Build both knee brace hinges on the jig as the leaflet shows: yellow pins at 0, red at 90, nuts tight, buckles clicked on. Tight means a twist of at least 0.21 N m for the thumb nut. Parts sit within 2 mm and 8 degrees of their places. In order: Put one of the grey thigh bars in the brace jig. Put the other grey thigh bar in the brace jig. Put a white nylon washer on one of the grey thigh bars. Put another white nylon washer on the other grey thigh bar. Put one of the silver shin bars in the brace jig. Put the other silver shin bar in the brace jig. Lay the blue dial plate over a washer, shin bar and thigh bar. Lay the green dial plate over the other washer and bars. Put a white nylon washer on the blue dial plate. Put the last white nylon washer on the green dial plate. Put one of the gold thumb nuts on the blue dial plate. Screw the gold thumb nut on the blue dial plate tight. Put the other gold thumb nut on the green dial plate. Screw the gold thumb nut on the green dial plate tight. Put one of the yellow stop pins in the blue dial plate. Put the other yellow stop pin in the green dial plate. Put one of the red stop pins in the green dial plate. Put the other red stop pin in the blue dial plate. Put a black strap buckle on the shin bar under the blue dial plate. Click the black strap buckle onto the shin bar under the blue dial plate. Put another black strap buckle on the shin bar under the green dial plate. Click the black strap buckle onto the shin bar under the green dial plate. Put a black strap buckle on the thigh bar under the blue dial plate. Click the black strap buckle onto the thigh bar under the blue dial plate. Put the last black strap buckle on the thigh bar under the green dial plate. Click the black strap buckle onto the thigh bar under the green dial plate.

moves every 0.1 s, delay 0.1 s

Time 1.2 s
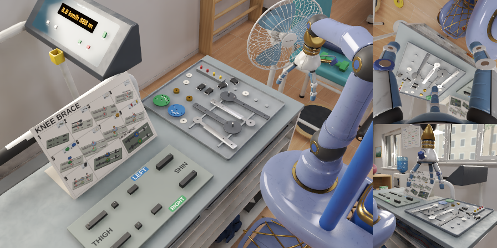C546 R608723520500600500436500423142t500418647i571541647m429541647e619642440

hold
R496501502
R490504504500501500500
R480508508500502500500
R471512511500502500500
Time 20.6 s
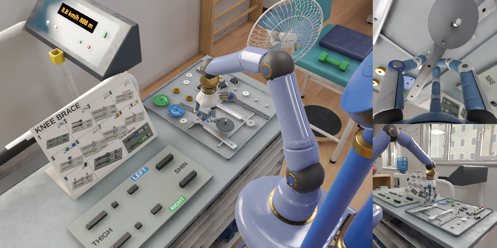C546 R519766514500600500455500411019t500472647i512507643m494508643e565660461

R477497479500488500500
R477498479499488500500
R479498479499489500500
R479497478500489500500
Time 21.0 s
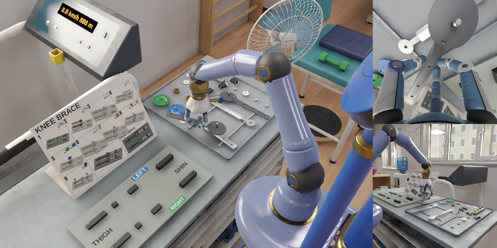C546 R509765505500600499472499404019t500472647i513507643m494508644e562660458

R478497477500488500500
R478497478500488500500
R479497479500489500500
R480497480500489500500
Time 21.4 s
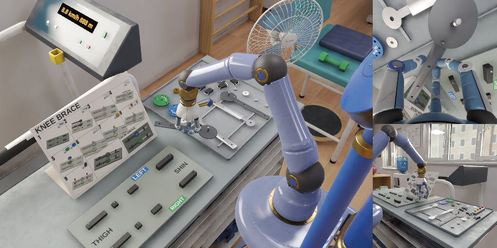C546 R500764495500600500489500401019t500472647i513507643m493508644e558659456

R481497482500490500500
R485498486500493501500
R491499490500495501500
R496499495
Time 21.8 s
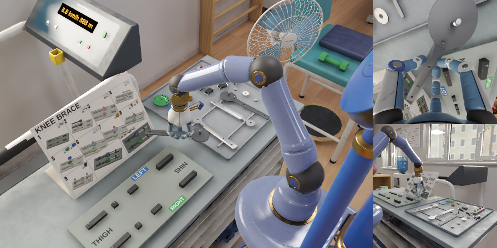C546 R492764488500600500502500400019t500472647i513507643m493508644e555660454

hold
R500499500
hold
R499499499
R496500497500498500500
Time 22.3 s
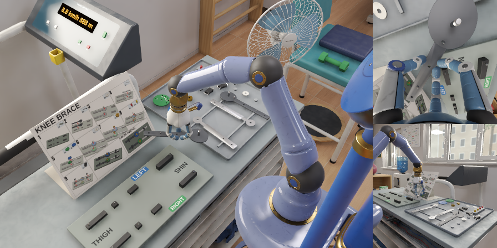C546 R492763487500600500503500400019t500472647i513507643m493508644e555660453

R493500493500496500500
R488501487500494499500
R484501483500491499500
R481501480500490500500
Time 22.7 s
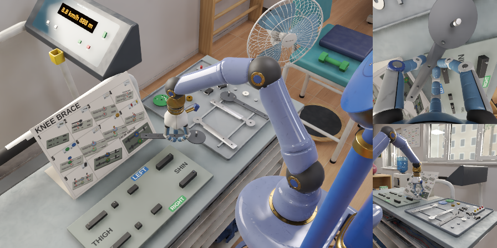C546 R489764484500600500509500400019t500472647i513507643m493508644e553660453

R480500479500490501500
R479500478500489500500
R478500477500489500500
R477499477500489500500
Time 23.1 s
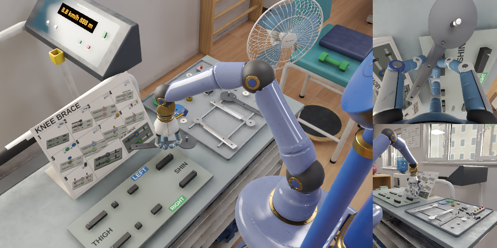C546 R480764474500600500525500403019t500472647i513507643m493508644e548662451

R477499477500489500500
R477500478500489501500
R478500478500489501500
R478500478500489500500
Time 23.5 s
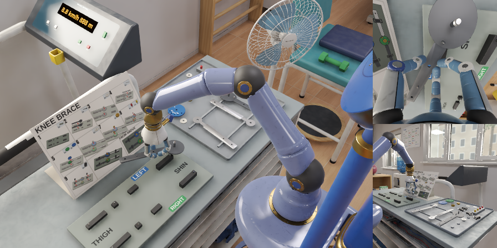C546 R470764464500600500541500409019t500472647i513507643m493508644e542666450

R478500478500488500500
R479501478500489500500
R479501478500489501500
R478501477500489501500
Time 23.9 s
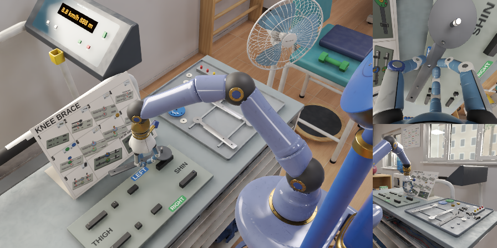C546 R460765454501600500556499417019t500472647i513507643m493508644e536670447

R479501477500489500500
R480500479500490500500
R482500481500491501500
R486500485500493501500
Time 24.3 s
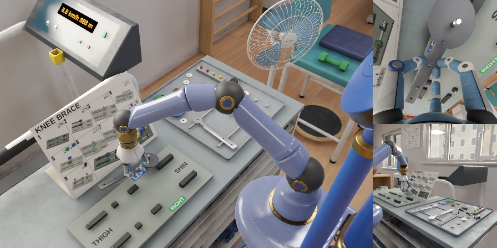C546 R451765444501600500569499427019t500472647i513507643m493508644e529676444

R490499490500495501500
R495499495
hold
hold
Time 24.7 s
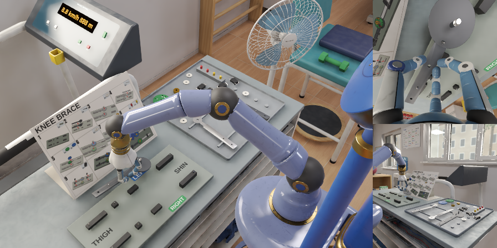C546 R447765439500600500574500433019t500472647i513507643m493508644e525679442

hold
R499500496501500499500
R498501490503500499500
R495503484504500498500
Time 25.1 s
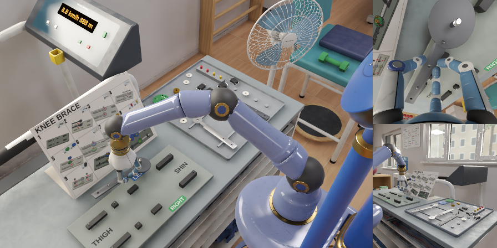C546 R446766438501600501574500433019t500472647i513507643m493508644e525679441

R494504479504501498500
R493506475505501497500
R492506473506501497500
R492506474506501498500
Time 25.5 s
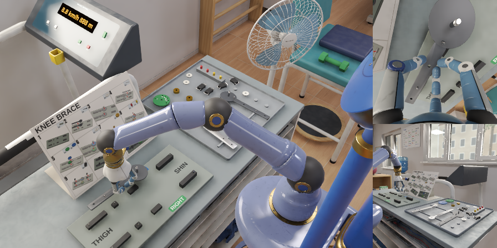C546 R444768429504600507573502432019t500472647i513507643m493508644e520682434

R493506477505500498500
R495507482503500499500
R496507486502500499500
R498505491
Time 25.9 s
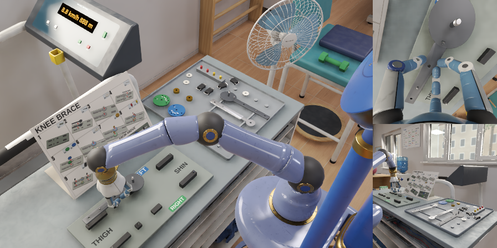C546 R441771420507599514573504432019t500472647i513507643m493508644e516688425

R499504495
hold
R500500500
hold
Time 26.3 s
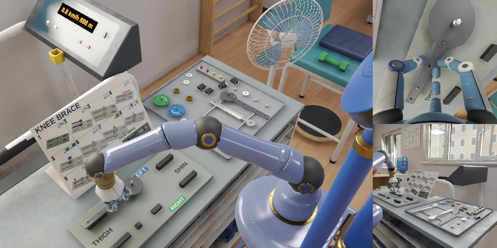C546 R440773418507599514573504432019t500472647i513507643m493508644e514690423

hold
R500500500
R500501501
R499502501
R499503501
R500503500
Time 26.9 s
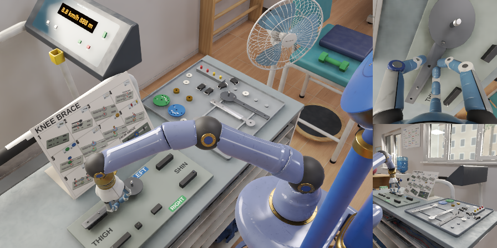C546 R440773418507599514573504432019t500472647i513507643m493508644e514691423

R501502500
R501501500
R500501500
R500502500
